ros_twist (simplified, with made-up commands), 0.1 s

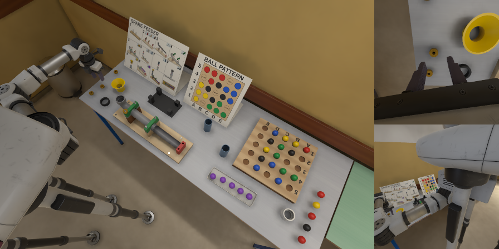R 704 276 855, 0 0 -100, 0 -100 0, 42. Base. Camera 176 -497 1770, 42 18 -89, 37 -93 -1

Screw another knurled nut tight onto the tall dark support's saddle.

twist: {linear: {x: -0.004, y: 0.019, z: -0.145}, angular: {x: 0.00, y: 0.00, z: 0.00}}
gripper: {position: 0.042}
cmd_vel: {linear: {x: 0.000, y: 0.000}, angular: {z: 0.00}}
